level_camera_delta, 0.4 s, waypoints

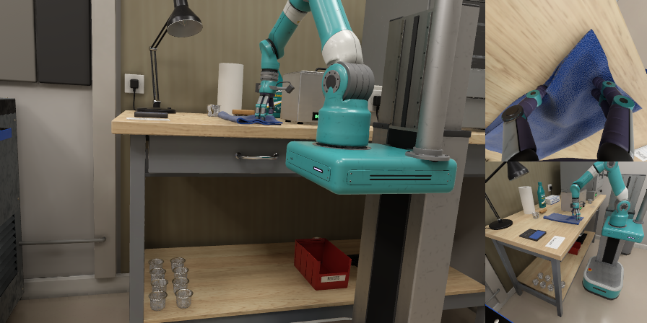R 81 59 1257, -2 100 -5, -42 -5 -90, 64, tips 0 -35 123, 10 43 124, -10 44 125. Camera 976, 1 16 99, 100 -5 0

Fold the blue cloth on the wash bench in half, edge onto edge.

R498480498500513500471t500516497i500484498m500484498
